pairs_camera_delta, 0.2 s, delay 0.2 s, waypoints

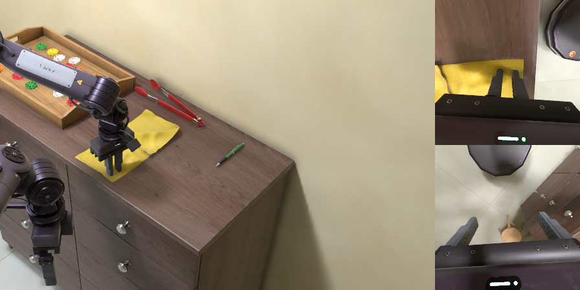R -330 222 1109, -9 75 65, -13 -66 74, 110. L -284 66 1511, -9 75 66, -74 39 -55, 16. Camera 1079, 9 -75 -65

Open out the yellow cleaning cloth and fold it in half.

R: position x=+0 y=+0 z=+0 rotation rx=+0.1 ry=+0.0 rz=+0.0 | L: position x=+0 y=+1 z=+1 rotation rx=+0.0 ry=-0.8 rz=-0.2 grip=+1
